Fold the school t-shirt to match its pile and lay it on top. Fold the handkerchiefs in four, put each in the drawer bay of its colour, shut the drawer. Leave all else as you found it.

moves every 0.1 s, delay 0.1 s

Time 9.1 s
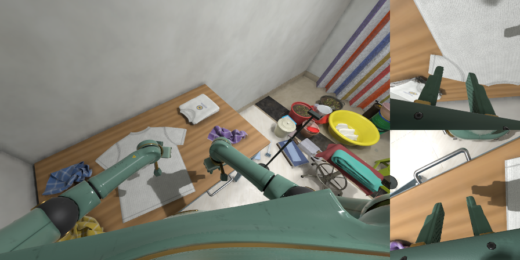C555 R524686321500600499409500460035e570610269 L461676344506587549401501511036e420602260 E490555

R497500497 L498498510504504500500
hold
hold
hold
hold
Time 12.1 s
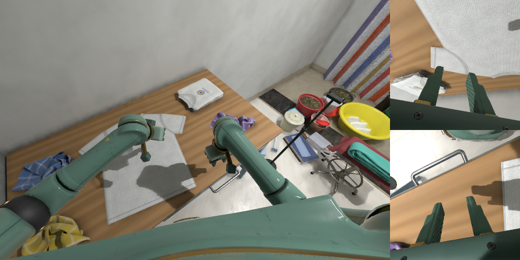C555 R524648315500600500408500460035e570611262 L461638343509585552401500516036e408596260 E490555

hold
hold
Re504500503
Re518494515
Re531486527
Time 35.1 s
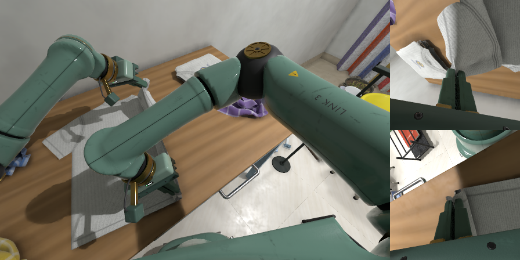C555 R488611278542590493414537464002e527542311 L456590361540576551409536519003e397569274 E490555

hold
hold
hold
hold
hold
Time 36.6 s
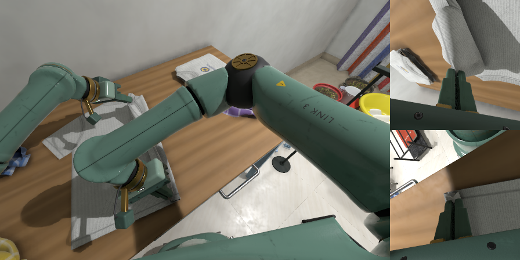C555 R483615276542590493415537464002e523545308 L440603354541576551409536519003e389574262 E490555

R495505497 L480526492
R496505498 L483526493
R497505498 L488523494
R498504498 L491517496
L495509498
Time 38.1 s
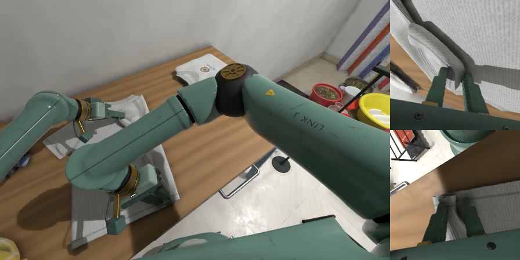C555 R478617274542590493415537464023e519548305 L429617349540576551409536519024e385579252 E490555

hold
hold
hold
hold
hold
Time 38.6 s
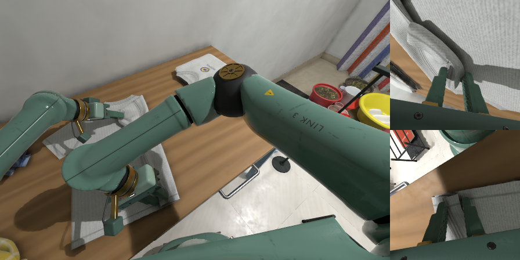C555 R478617274542590493414537464023e518547305 L428616349540576551409536519024e384578251 E490555

hold
R501498500499500503500 L502497499499499503500
R502497501498500506500e514506508 L504495499497497506500
R503496501497500508500 L506493499495496508500
R503496501496500510500 L507493499493495510500
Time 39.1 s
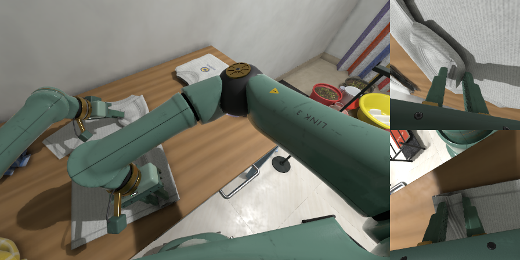C555 R478616274537592491413531463023e521548307 L429615348535579550406531516024e385577252 E490555

R503496501495500511500 L507493498492494512500
R504497500495500512500 L508494498492493513500
R504498501495500513500 L510495498492493514500
R504498501494500513500 L511496499491493514500
R504499501494500513500e533521504 L513498499491493514500
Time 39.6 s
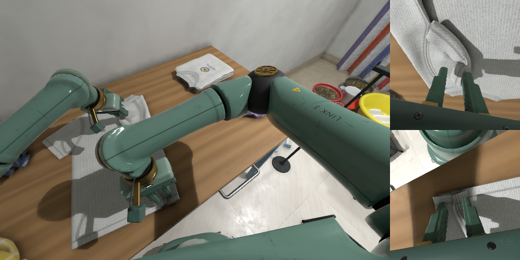C555 R480615275516597482408508461023e535553312 L433612347510591540401510501024e389573263 E490555

R505500501495500513500e534523501 L514500500491493514500
R505500501495500513500e533523499 L515501500492493514500
R503500501495500512500 L513501501492493514500
R502502501496500509500 L509503500494495511500
R500503500497500506500 L504504500496497507500
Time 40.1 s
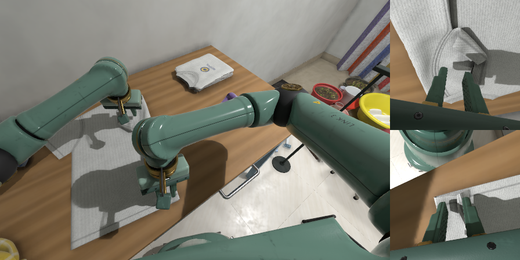C555 R482614275494596473409483461023e552564313 L440613348482595525402485489024e402569278 E490555

R500504499498500503500 L500507499
R500504499 L500508499
R501504500 L500509499500500500500
R500503500 L500507499
R500502500 L500504499
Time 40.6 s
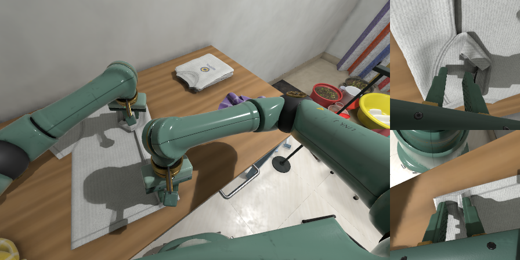C555 R482617276490595470410479462023e556568311 L440617348478595523403480487024e406569280 E490555

hold
hold
hold
hold
hold
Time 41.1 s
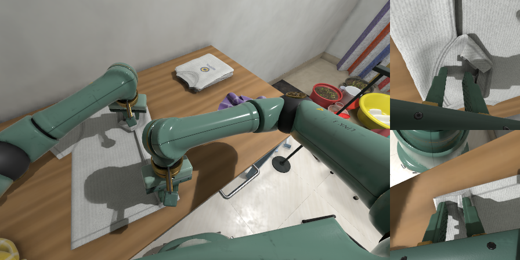C555 R482617276490595471410479462023e556569311 L440617348478595523403480487024e406570280 E490555

R500500499
R498500498 L499500498
R495501497 L497501497
R493502496 L493501495
R491502496 L491501493
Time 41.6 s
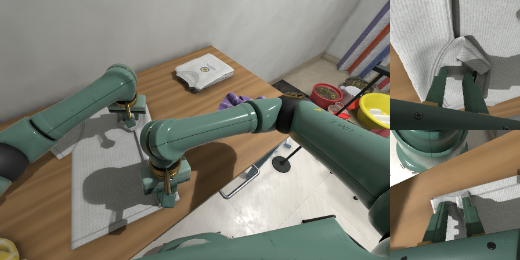C555 R480618275490595471410479462023e555569311 L439618347478595523403480487024e405570279 E490555

R491502496 L488500492
R491501495 L485500491
R491501495 L482500490
R492500496 L480500489
R492500496 L478500489
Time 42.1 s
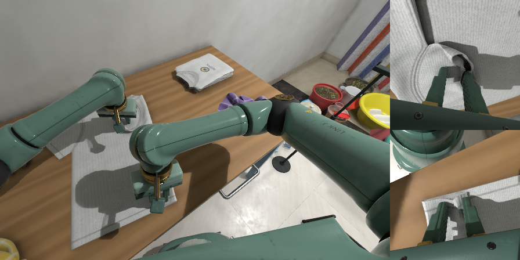C555 R476619273490595471410479462023e550570310 L431618342478595523403480487024e399570275 E490555

R492500496 L477499490
R490500495 L478500490
R489499495 L479500490
R487499494e488504495 L479499490
R486499494 L479498492
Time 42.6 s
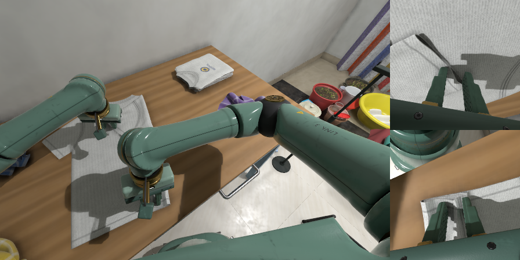C555 R470619271490595471410479462023e545570309 L420618337478595523403480487024e390569267 E490555

R487499494 L481498493
R490498496 L482498494
R493493498 L485493495
R494488499 L488487497
R495484499 L490482498
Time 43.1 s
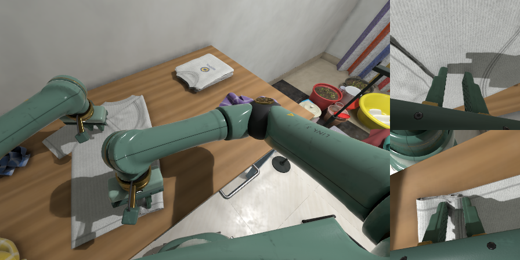C555 R465617269490595471410479462023e539570307 L410616334478595523403480487024e384567261 E490555

R497483500 L491481498
R498484500 L494483498
R499487500 L496487499
R500492499 L498492499
hold
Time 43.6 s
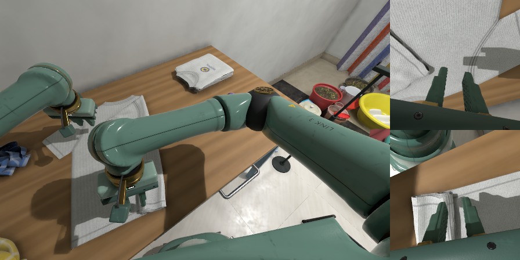C555 R463609269490595471410479462023e536564309 L407608333478595523403480487024e381563260 E490555

hold
R500500500
hold
hold
R510504505
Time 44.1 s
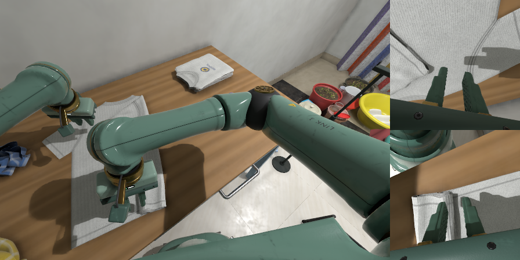C555 R463609269490595471410479462023e536563309 L407608333478595523403480487024e381563260 E490555

R519510509
R520514509e523513501
R514515506
R508515503
R504514501
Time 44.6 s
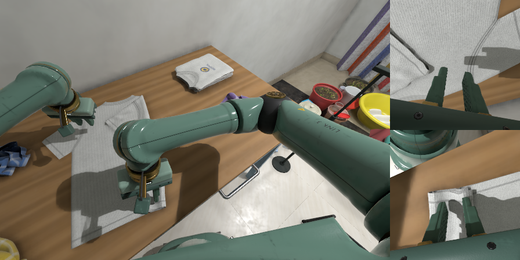C555 R471615272490595471410479462023e544568310 L407608333478595523403480487024e381563260 E490555

R501509500
hold
hold
hold
hold
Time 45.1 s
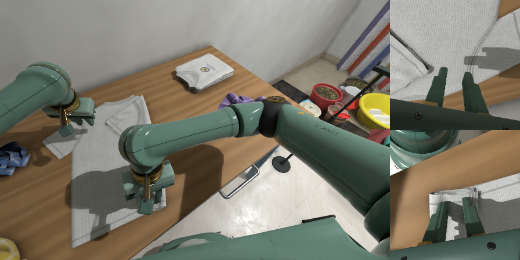C555 R471618273490595471410479462023e545570309 L407608333478595523403480487024e381563260 E490555

R501502500
R501505500
hold
R500502500
hold
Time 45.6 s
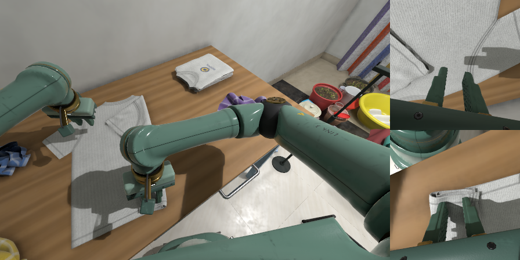C555 R471619273490595471410479462023e546571309 L407608333478595523403480487024e381563260 E490555

hold
R503502501
R506501502
R509501503
R511501504
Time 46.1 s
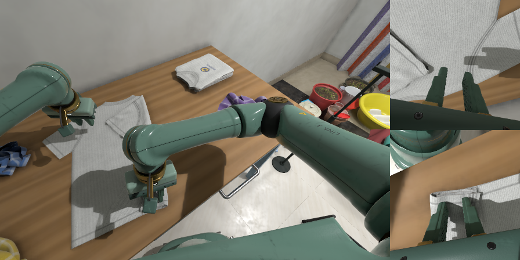C555 R473619273490595471410479462023e547571309 L407608333478595523403480487024e381563260 E490555

R511501504
R511502504
R511502504
R511502504
R510502504
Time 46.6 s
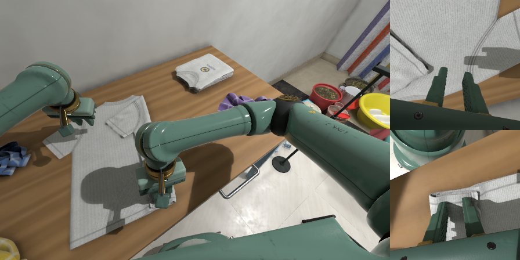C555 R478619276490595471410479462023e553570310 L407608333478595523403480487024e381563260 E490555

R508502503500500500500
R506502502
Re503505498
R501502500
hold
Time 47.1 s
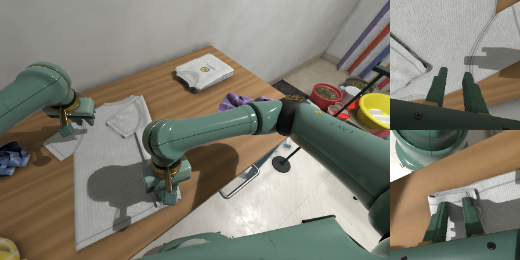C555 R481619277490595471410478462023e556570310 L407608333478595523403480487024e381563260 E490555

R501501500500500500505 L501499500500500500504
R501498500 L502499497499499500500
R501495500 L503499494499498499500
R501490500 L503498491499498498500
R500485500 L504497488499498498500
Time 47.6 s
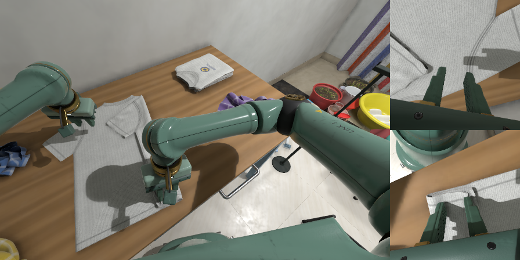C555 R481618277490595470410478462028e556570310 L407608331478595521403481486028e380562260 E490555

R500484500 L505497486499497498500
R500486499501500500500 L507497485499496497500
R499488502504498500500 L507497484499496497500
R498489506507497501500 L506497483499496497500
R496491510508496501500 L506498483498496496500
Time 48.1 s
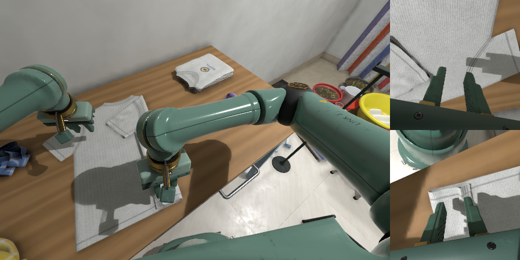C555 R481610278490596474411480459028e555564313 L410606324481596519403485480028e378561257 E490555

R495492514509496501500 L506497482498496496500
R493492519509496501500 L507496482498496497500
R492492523509496502500e496494501 L507496482499495497500
R491493528509496502500e497496501 L507497483499495497500
R490493531509496502500e496495501 L507497483498496497500
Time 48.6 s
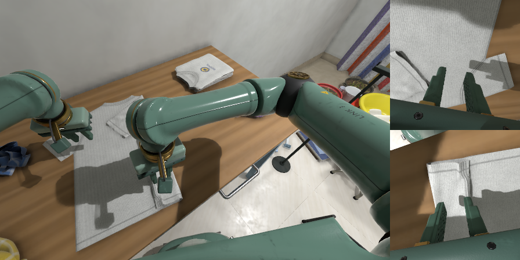C555 R477606287489599489415485450028e552559315 L414605315486598516404491472028e375558253 E490555

R488493535509496501500e494494501 L508497483498496497500
R486493538509496501500 L508497483498496496500
R483494542509496502500 L507497483499496496500
R482496544509497502500 L507497483499496497500
R482496545509497502500 L507497484498496497500
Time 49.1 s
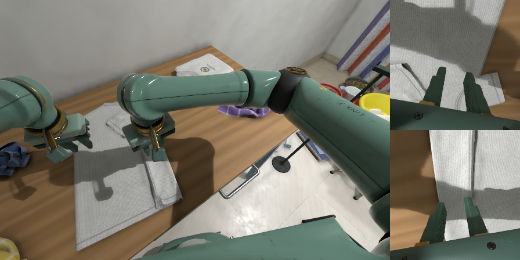C555 R470603308486599503419491442028e549556315 L418603306491599513406496466028e372556249 E490555

R483496545509497502500e487502497 L507498485498496497500
R485496543508497501500e487503496 L506498486499496497500
R486497539507497501500 L505498487499497497500
R488498533506497501500 L504498490499498498500
R491500526505498501500 L503498493499498499500
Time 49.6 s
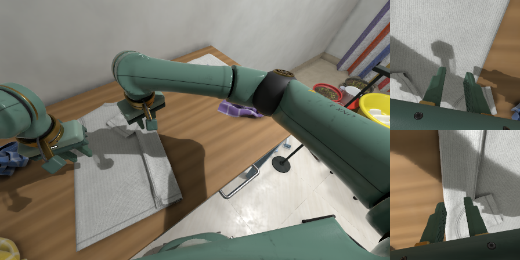C555 R461602330484598516423498436028e542556314 L421602299495599510409500460028e370554245 E490555

R495500515 L502499496
R498499505502500501500
hold
L500499499
hold
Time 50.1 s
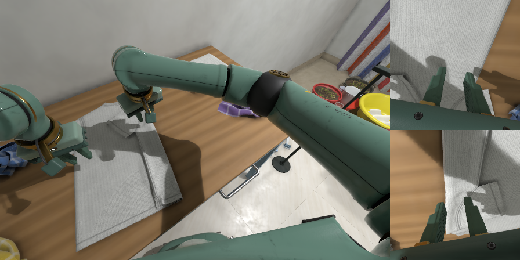C555 R459602336483597519424500435028e539556313 L421602297496599509409500458028e370554245 E490555

R500500499 Le498494500
Le497486501
Le497480503
Le497480502
Le498481502
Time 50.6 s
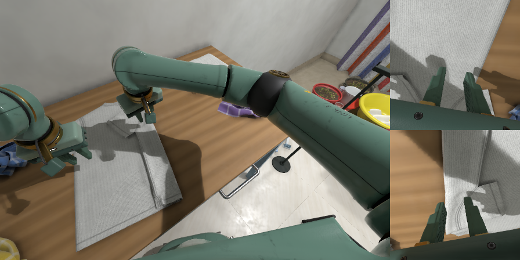C555 R459602335483597519424500435028e539556313 L421602297496599509409500458028e369549245 E490555

Le498480502
Le499480503
hold
Le500492501
hold
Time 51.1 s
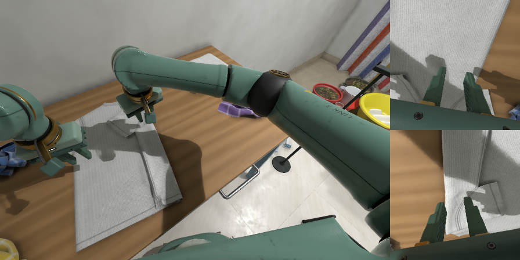C555 R459601335483597519424500435028e539556313 L421602297496599509409500458028e369539246 E490555

hold
hold
hold
R501499500 L501500500
B500500501
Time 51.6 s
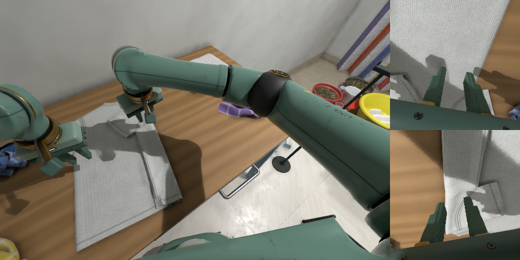C555 R459602335483597519424500435028e539556313 L421602297496599509409500458028e369538247 E490555

R502500500500501500500 L501499501500501500500 B500499503
R502500500 L501499502 B500499504
R503499501500501500500 L502499502500501500500 B500499504
R504499501 L502500502 B500498505
R504499501500501500500 L503500503500502500500 B500498506
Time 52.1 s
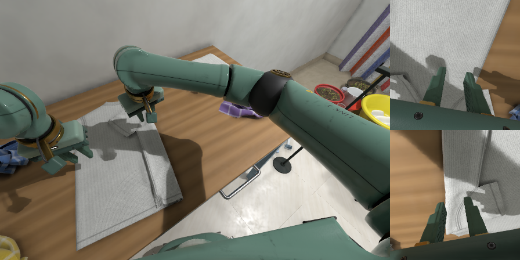C555 R460601336484597519423500437028e540556313 L422602298496600509409500459028e369538248 E490555

R505500501500502500500 L504499504 B500498507
R505500502 L503499504500502500500 B500498508
R506500502500502500500 L503499504 B500498509
R506499502 L504500505501502500500 B500497510
R507499502500502500500 L504500505501502500500 B500497510
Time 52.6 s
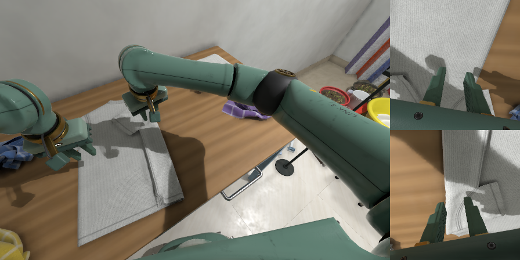C555 R463602337484597520421500439028e543556313 L424602300496600509407500462028e370538251 E490555

R507499503500502500500 L505499505500502500500 B500497511
R508500503500503500500 L505499506500503500500 B499496512
R509500503500503500500 L505499507500503500500 B499496513
R510499502500503500500 L506499506500503500500 B500496514
R509499503500503500500 L506499507500503500500 B500496515
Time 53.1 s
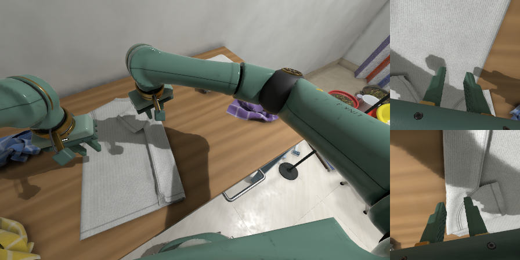C555 R467602339485597521418499443028e546556314 L426602304497600509406500467028e372539255 E490555

R510500503500503500500 L506500508500503500500 B500496515
R511499502500503500500 L507500508500503500500 B500496516
R511499503500503500500 L507500508500503500500 B500495517
R511500503500503500500 L508499508501503500500 B500495518
R512500503500504500500 L508499508501504500500 B500495518
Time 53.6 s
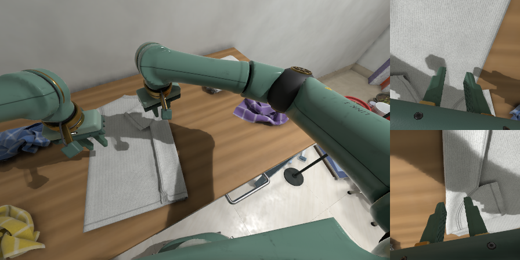C555 R473601340486597521415499447028e551556315 L430602308497600509404500472028e374539259 E490555

R513499503500504500500 L508499508500504500500 B500494519
R513499503500504500500 L509500509500504500500 B500494520
R514500503500504500500 L510499509500504500500 B500494520
R513500503500504500500 L509500509500504500500 B499494520
R514499503500504500500 L510499509500504500500 B499494521
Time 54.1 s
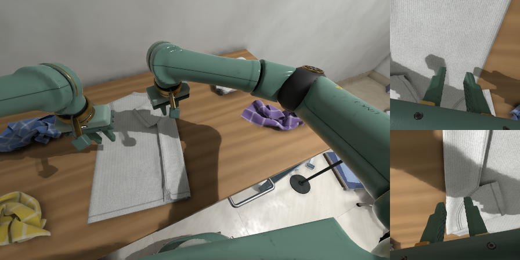C555 R479602342487597522411499454028e557556315 L434602313498600509402500479028e378539265 E490555

R515499502500505500500 L511499509501504500500 B500494522
R515499502500505500500 L511499509501505500500 B500494522
R515500502500505500500 L511500510500505499500 B500494523
R516499501500504500500 L511499509500505499500 B500493523
R516500501500504499500 L512500509500505500500 B500493523
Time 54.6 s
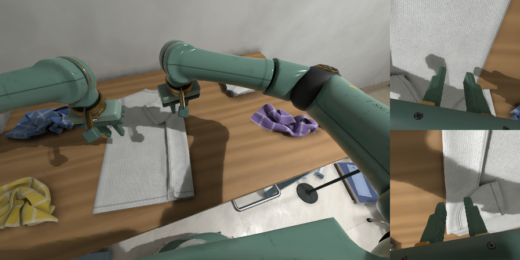C555 R487601343489597524408499462028e563555316 L440602318499600510401500488028e382540271 E490555

R517500501500505499500 L513500509500505500500 B500493524
R516500501500505500500 L513500509500504500500 B500493524
R516499501500505500500 L513499509501505500500 B500493525
R518499501500505500500 L514499509501505500500 B499493525
R517499500500505500500 L513499508500505500500 B499493525
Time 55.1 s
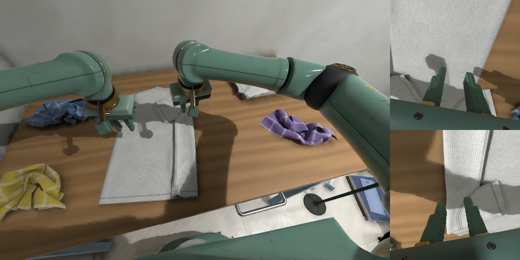C555 R496601344492597525405499470028e571554315 L447602323500599510400500497028e388541276 E490555

R517500499500505500500 L514499508500505500500 B500493525
R517500499499505500500 L514499509500505500500 B500493526
R518500499499505500500 L514500509500505500500 B500493526
R518499499500505500500 L515499507501505500500 B500492526
R518499498500505500500 L515499507501505500500 B500492526
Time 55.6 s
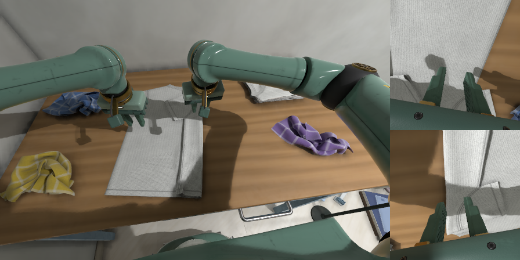C555 R505602344494597525402499479028e579553314 L454602328501600510400500506028e395541282 E490555

R518500498500506500500 L515500507500505500500 B500493526
R517500498500506499500e513501496 L515500507500506500500 B500493525
R517499498500505499500 L515499507500506500500 B500493526
R517499497500505500500 L516499506500505500500 B500492526
R518499497500505500500 L516499506501505500500 B499492526
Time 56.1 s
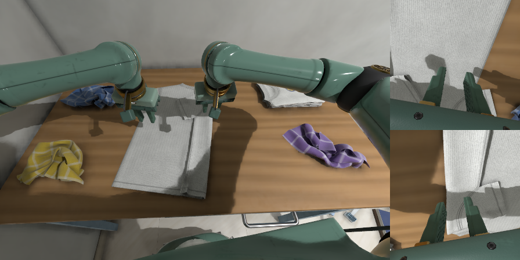C555 R515601343496597525401499489028e586553312 L462602332501600509401500516028e402542287 E490555

R517500496500505500500 L516500506501505500500 B499493526
R517499495500505500500 L515499505500505499500 B500493525
R516500496500505500500 L515499505500505499500 B500493525
R517500496500505500500 L516500505500505500500 B500493525
R516499495500505500500 L515500504500505500500 B500493525
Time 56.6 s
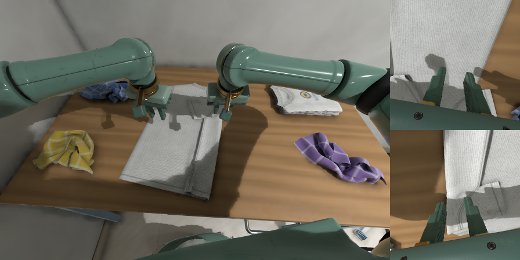C555 R524602341498597526400499498028e594552309 L470602335503600509403500525028e409543290 E490555

R516499495500505500500 L515499504500505500500 B500493525
R516500495499505499500 L516499503501505500500 B500493524
R516500494499505499500 L515499503501505500500 B500493524
R515499494500505500500 L515500503500504500500 B499493524
R514499494500505500500 L514500503500504500500 B499493523
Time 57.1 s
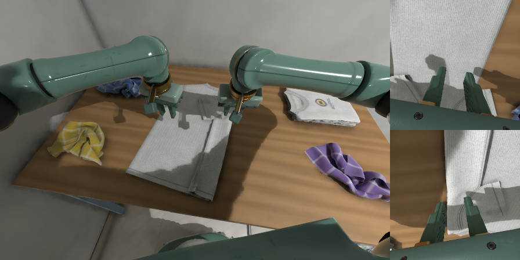C555 R532601339501597525400499507028e601550305 L478602338503600509406500534028e416543293 E490555

R514500494500505500500 L514499502500505500500 B500494522
R514500494500504500500 L515499502500505500500 B500494522
R513500494500504500500 L514500502501504500500 B500494522
R514499493500504500500 L513499501501504500500 B500494522
R513499494500504500500 L513499501500504500500 B500494521
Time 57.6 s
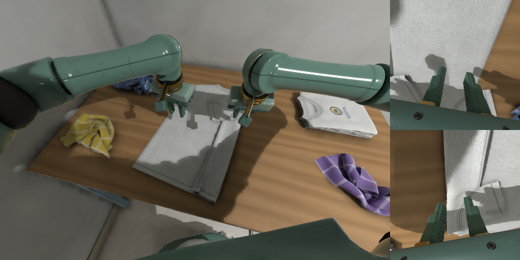C555 R539601336503597526401499515028e607549302 L486602339504600509409500542028e423544295 E490555

R512500494500504500500 L513499501500504500500 B500494520
R512500494500504500500 L513499501500504500500 B500494519
R511499493500504500500 L512499501500504499500 B500494518
R511499493500504500500 L512500501500504499500 B500495518
R510500494500504499500 L511500500501503500500 B500495518
